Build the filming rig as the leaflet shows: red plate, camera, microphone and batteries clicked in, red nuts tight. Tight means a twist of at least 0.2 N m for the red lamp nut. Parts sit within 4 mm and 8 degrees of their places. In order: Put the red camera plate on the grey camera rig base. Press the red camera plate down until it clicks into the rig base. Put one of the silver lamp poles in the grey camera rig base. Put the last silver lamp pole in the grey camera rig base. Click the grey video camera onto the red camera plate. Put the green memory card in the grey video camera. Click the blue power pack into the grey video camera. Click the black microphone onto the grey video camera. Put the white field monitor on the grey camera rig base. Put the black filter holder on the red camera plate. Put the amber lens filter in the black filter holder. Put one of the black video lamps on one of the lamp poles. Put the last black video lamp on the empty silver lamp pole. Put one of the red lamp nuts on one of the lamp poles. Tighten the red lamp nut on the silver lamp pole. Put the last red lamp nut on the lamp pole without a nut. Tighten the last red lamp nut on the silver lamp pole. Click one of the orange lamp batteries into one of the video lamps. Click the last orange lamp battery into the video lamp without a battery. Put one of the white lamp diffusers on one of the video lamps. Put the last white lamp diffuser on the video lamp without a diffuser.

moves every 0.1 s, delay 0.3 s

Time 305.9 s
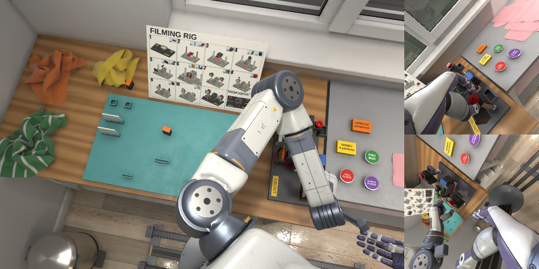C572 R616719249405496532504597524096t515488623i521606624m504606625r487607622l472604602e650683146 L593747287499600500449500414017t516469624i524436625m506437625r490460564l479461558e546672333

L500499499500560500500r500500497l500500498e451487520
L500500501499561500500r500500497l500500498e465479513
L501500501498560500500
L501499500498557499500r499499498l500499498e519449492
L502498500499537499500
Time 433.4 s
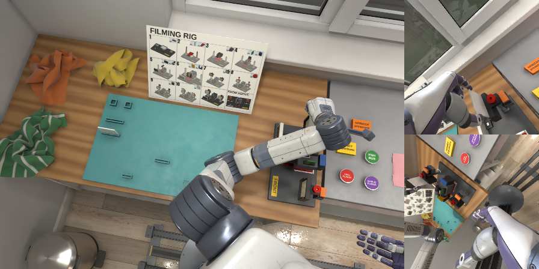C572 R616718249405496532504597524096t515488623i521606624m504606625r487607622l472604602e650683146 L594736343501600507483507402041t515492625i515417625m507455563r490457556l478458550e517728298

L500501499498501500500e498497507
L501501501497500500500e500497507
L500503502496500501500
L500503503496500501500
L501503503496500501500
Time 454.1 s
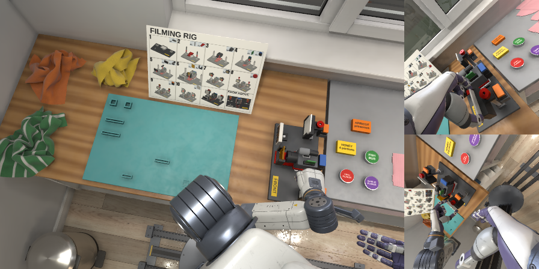C572 R616718249405496532504597524096t515488623i521606624m504606625r487607622l472604602e650683146 L584748289501600500480500402041t515492624i515417626m507455562r490457556l478458551e504737263

L500497500t500504500i500496500
L500493500t500507500i500491500m500501503r500501502l500501502
L501488500i500492500m500502507r500503503l500501504
L494479498t500503500m500501509r500502506l500501503
L482469495r500501504l501501505
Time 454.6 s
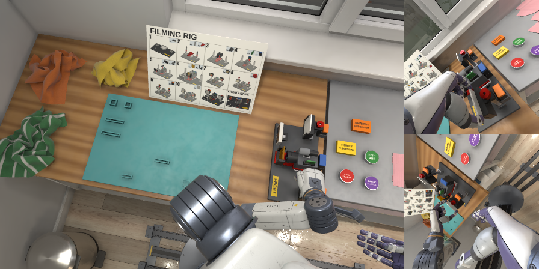C572 R616718249405496532504597524096t515488623i521606624m504606625r487607622l472604602e650683146 L584747289501600500480500402046t515495625i515414626m507455562r490457556l478458551e505737263

L468464491t500499500m499499505e493500481
L461467488r500500502l501501504e487499464
L470479490r500500502l500500502e489498467
Lm500500501r500500502e494499484
L498499500r500500502l500500501
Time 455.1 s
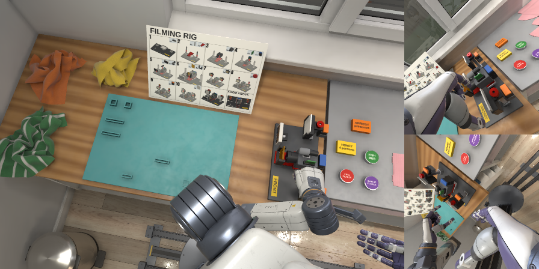C572 R616719249405496532504597524096t515488623i521606624m504606625r487607622l472604602e650683146 L577735287501600500480500402053t515500625i515407626m506456573r490459562l479460557e504737257

Lr500500502
Lr500500502
hold
hold
hold
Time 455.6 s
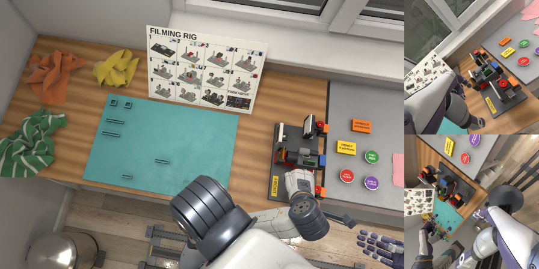C572 R616719249405496532504597524096t515488623i521606624m504606625r487607622l472604602e650683146 L571731285501600500480500402053t515499625i515407626m506456574r490460565l478461560e503736253

hold
hold
hold
hold
hold
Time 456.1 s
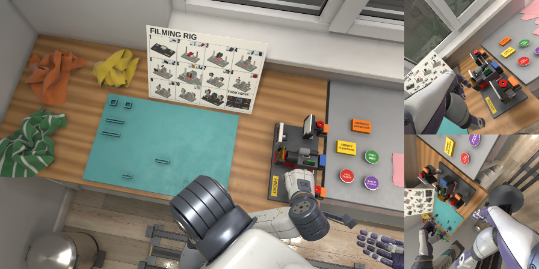C572 R616718249405496532504597524096t515488623i521606624m504606625r487607622l472604602e650683146 L571731285501600500480500402053t515499625i515407626m506456574r490460566l479461560e503736253

hold
hold
hold
hold
hold
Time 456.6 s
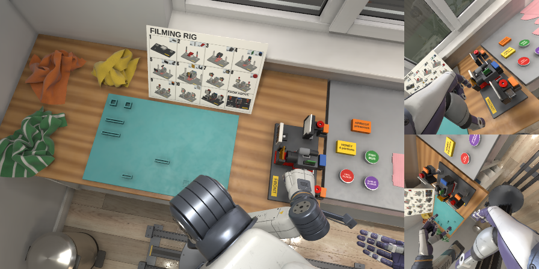C572 R616718249405496532504597524096t515488623i521606624m504606625r487607622l472604602e650683146 L571731285501600500480500402053t515499625i515407626m506456574r490460566l479461560e503736253

hold
hold
hold
hold
hold
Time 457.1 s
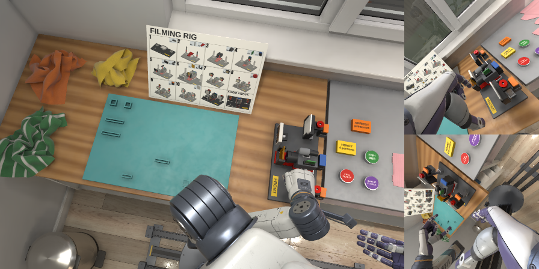C572 R616718249405496532504597524096t515488623i521606624m504606625r487607622l472604602e650683146 L571731285501600500480500402053t515499625i515407626m506456574r490460566l479461560e503736253

done
